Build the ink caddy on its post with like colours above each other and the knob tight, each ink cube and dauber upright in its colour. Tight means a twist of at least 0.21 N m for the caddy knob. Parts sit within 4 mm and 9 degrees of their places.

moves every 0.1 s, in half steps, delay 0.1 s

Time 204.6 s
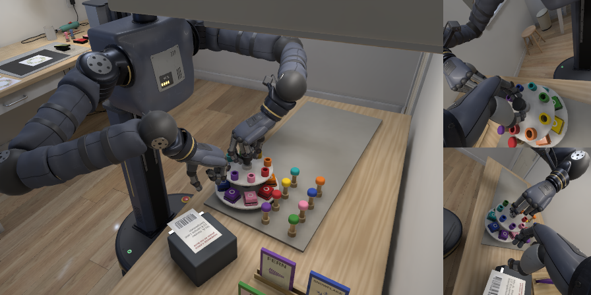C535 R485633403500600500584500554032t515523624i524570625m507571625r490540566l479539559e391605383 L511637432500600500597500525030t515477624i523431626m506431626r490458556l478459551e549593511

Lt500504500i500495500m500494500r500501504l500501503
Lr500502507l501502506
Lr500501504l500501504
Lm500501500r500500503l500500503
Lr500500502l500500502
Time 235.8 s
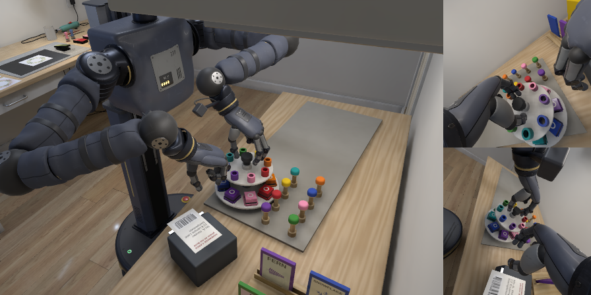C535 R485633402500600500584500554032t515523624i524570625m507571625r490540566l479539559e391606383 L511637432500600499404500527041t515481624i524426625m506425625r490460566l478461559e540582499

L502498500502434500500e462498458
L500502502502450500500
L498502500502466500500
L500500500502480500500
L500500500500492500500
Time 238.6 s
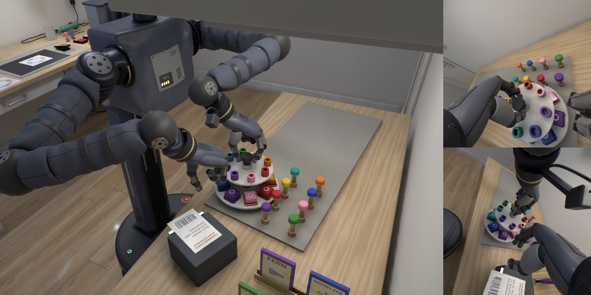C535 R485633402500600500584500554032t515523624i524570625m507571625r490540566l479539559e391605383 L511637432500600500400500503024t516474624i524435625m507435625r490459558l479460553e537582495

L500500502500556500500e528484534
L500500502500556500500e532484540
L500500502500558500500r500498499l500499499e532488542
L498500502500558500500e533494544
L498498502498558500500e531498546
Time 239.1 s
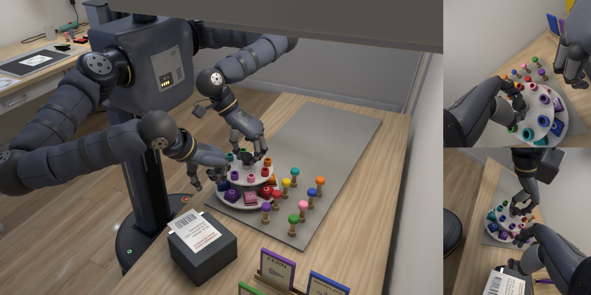C535 R485633402500600500584500554032t515523624i524570625m507571625r490540566l479539559e391605383 L511637432500600500415500552024t516474624i524435625m507435625r490457556l478458551e545579505

L500498502498558502500e530500549
L500498502500556502500
L500498502500552500500
L500498502500544500500
L500498502498534500500
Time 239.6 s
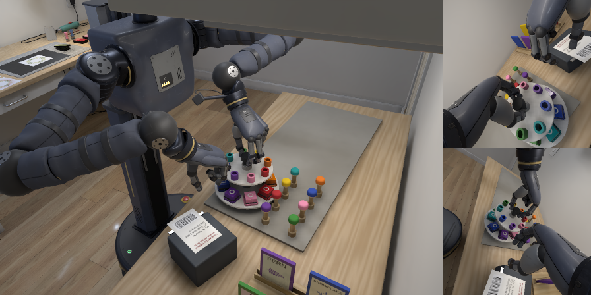C535 R485633402500600500584500554032t515523624i524570625m507571625r490540566l479539559e391605383 L511637432501600500451500587024t516474624i524434625m507434625r490457556l478458551e551580516

L498498502498524502500
L498500500500514502500
hold
L498498500500502500500
hold
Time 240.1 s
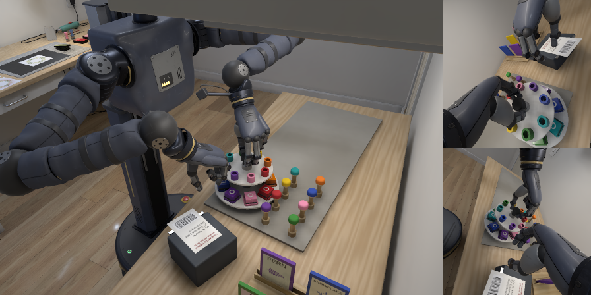C535 R486633402500600500584500554032t515523624i524570625m507571625r490540566l479539559e391605383 L511637432500600500465500594024t516474624i524434625m507434626r490457556l478458551e552580518

hold
L498500502500504500500
L498500502500508500500t499481494
L500500502500518500500
L501500504500526502500e509496521
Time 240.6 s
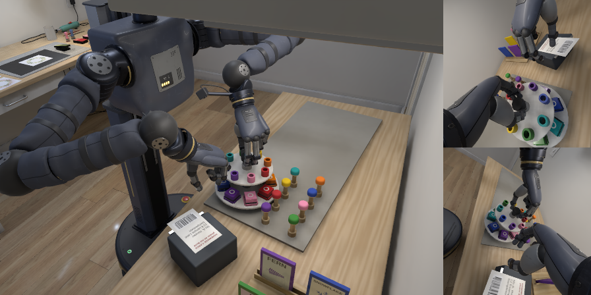C535 R486633402500600500584500554032t515523624i524570625m507571625r490540566l479539559e391605383 L511637432501600500469500595024t515473624i524434625m507434626r490457556l478458551e553581520

L500500502500536502500
L500500500500544500500
L500498502500552500500
L500498502500554500500
L500498502500556500500
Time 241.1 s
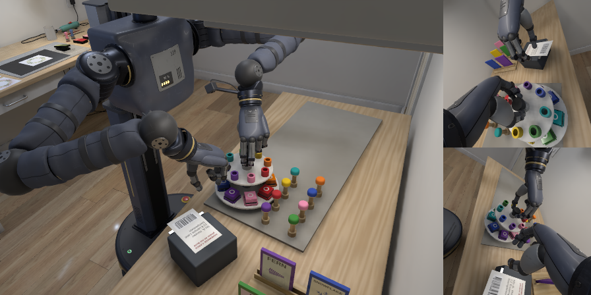C535 R485633402500600500584500554032t515523624i524570625m507571625r490540566l479539559e391605383 L511637432500600500508500600024t514473624i524434625m507434626r490457556l478458551e555581525

L500498502500556500500t501481495m499511496
L500498500500556500500
L502500500500556500500
L502500500500556500500
L500500502500556500500
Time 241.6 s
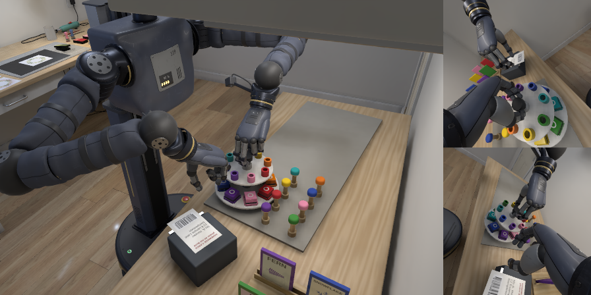C535 R485633402500600500584500554032t515523624i524570625m507571625r490540566l479539559e391605383 L511637432500600500556500583024t515474624i524435625m506434626r490457556l478458551e555588524

L500500502500556500500
L500500502500556500500e487518468
L500498502500552500500e484512467
L500498502500548500500e484508465
L500498502500542500500
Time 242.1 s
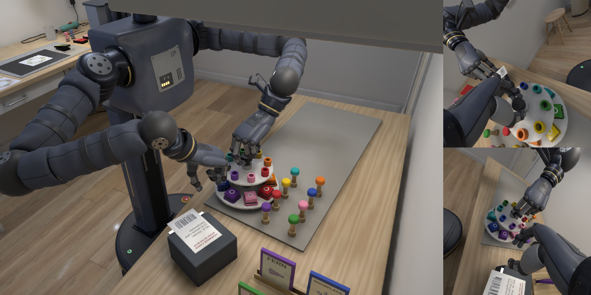C535 R485633402500600500584500554032t515523624i524570625m507571625r490540566l479539559e391605383 L511637432500600500588500547024t515473624i524435625m506434626r490457556l478458551e551593516

L500498502500534498500
L500498500500522500500
L500498500500512500500
L500498500500506500500
hold
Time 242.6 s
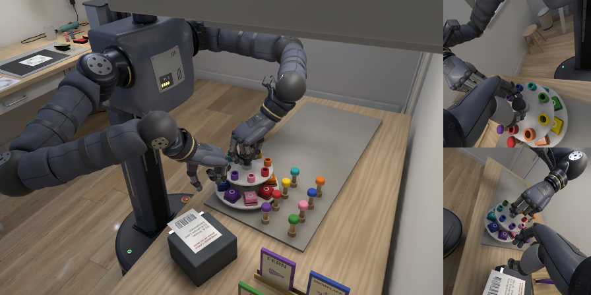C535 R486633402500600500584500554032t515523624i524570625m507571625r490540566l479539559e391606383 L511637432500600500597500525024t514473624i524435625m506434626r490457556l478458551e549594511

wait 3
L502498500
hold
hold
Lt501486496i499508498m500508497
Lt500495499i499503499m500503499
Lt500501500i500499500m500499500
Lt500502500i500498500m500498500
Lt500503500i500497500m500497500
L500498502t500504500i500496500m500496500
Lt500506500i499493500m500493500r500502504l500502504
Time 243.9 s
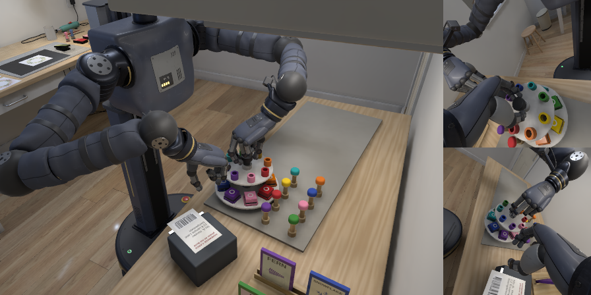C535 R485633402500600500584500554032t515523624i524570625m507571625r490540566l479539559e391606383 L511637432500600500597500525032t515477624i524430625m506430626r490457556l478458551e549594511

Lt500504500i499495500m500495500r500501503l500501503
L500500500m500497499r500502506l501502506
Ll500500503
Lr500500504l500500503
Lr500500502l500500502
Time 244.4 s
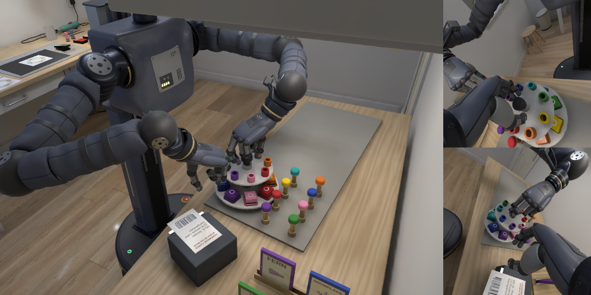C535 R485633402500600500584500554032t515523624i524570625m507571625r490540566l479539559e391606383 L511637432500600500597500525041t515481624i524425625m506425625r490459563l478460557e549594511

Lr500500502
L498500502500494500500r500500502
L500500500500486500500r500500502l501500501
L502500500500472500500r500501501
L500500500500458500500r500501501
L500500500500442500500l500501501e522478542
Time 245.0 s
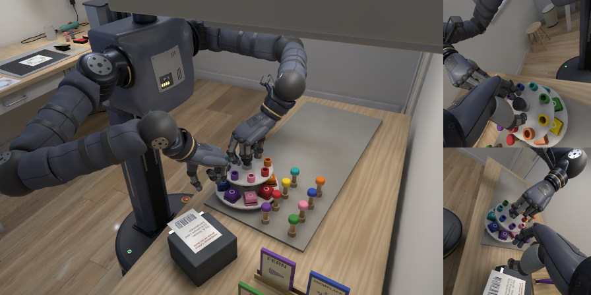C535 R485633402500600500584500554032t515523624i524570625m507571625r490540566l479539559e391606383 L511637432500600500592500539041t515481624i524425625m506425625r490459566l479460559e551594516

Re496494501 L500500502500430500500e523468546
L500498502500424500500e519462545
L500498500498420500500
L500502500500420500500
L500498500500422500500e500460508
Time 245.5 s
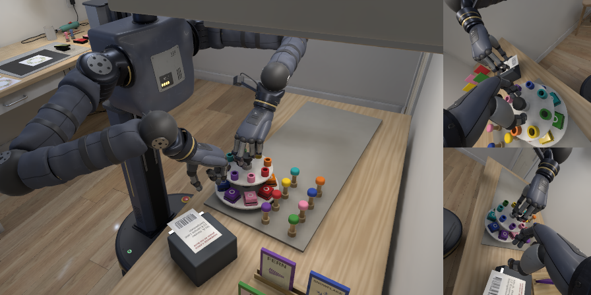C535 R485633403500600500584500554032t515523624i524570625m507571625r490540566l479539559e391606383 L511637432500600500548500588041t515481624i523425625m506425625r490460566l479461560e555583525

Re498494500 L498498500500424500500e497476497
L498498500498420500500e492482483
L500498500500418500500
L500500500500414500500
L500498498500410500500
